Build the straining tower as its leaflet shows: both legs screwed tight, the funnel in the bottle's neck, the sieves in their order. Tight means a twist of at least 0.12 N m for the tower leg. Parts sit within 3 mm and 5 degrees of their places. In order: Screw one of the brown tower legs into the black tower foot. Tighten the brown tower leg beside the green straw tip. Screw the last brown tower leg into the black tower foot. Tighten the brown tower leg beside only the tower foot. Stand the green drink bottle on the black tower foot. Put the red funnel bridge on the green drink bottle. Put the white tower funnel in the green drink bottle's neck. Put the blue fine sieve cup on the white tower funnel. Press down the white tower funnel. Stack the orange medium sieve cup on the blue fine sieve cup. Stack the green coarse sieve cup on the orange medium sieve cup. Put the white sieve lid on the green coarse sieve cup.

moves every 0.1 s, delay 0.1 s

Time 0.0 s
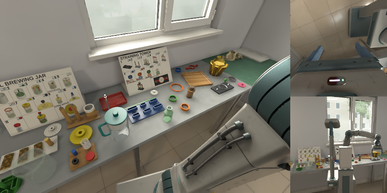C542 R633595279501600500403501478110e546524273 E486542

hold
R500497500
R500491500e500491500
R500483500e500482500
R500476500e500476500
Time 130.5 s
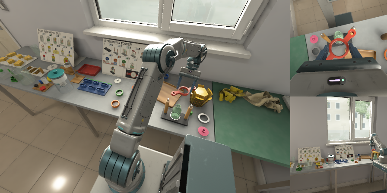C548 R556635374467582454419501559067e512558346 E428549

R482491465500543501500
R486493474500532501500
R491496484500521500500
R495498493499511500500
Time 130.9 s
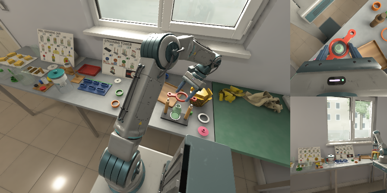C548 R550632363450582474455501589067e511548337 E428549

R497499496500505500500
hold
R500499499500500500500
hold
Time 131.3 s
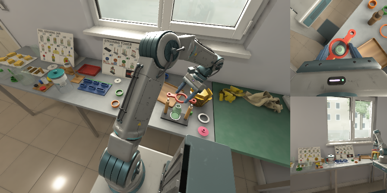C548 R549632362449582476459501591067e510547336 E428549

hold
R500500500
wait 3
R500513500
R500525501
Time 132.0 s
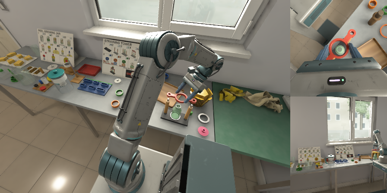C548 R549632362449582476459501591067e511547336 E428549

R500528501
R500521501
R500515500
R500513500
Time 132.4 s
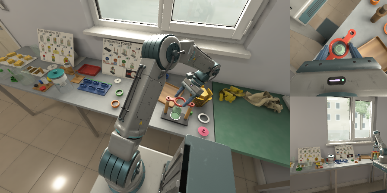C548 R549642362448582476459501591067e513551339 E428549

R500508500
hold
R500501500
hold
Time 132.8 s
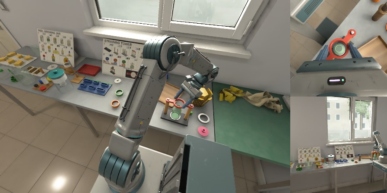C548 R549645362448582475459501591067e513552340 E428549

hold
R500501500500500500519
hold
hold
hold
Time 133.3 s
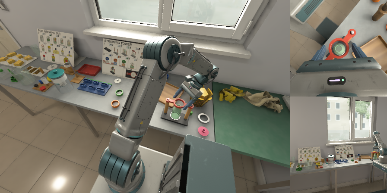C548 R549645362448582475459501591086e513552340 E428549

R500493501
R499482502
R497475505500495500500
R495476511500489500500
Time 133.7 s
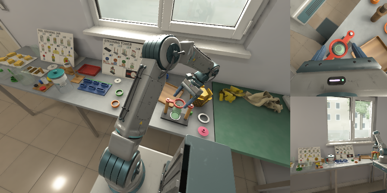C548 R549639363449582475457501590086e512550339 E428549

R493484519500482500500
R492493525500477500500
R492500524500478500500
R494503518500483500500
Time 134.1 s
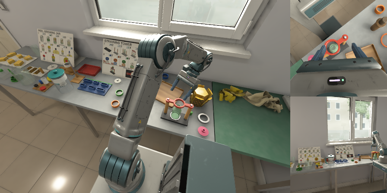C548 R546635371457582463436501577086e509551341 E428549

R497502510500490500500
hold
hold
hold
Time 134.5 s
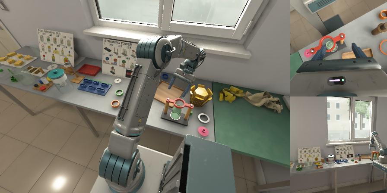C548 R545636374462582458427501568086e508554345 E428549

hold
hold
B502500499
B509500500
B520500500
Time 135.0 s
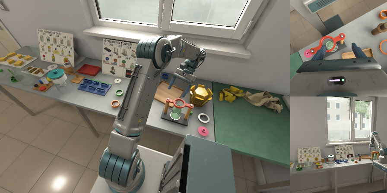C548 R545636374461582458427501568086e507554345 E428549

B531500501
B541500502
B550500502
B558500502
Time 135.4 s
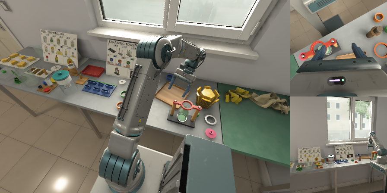C548 R545636374461582458427501568086e507554345 E428549

B564500502
B568500502
B571500501
B573500501
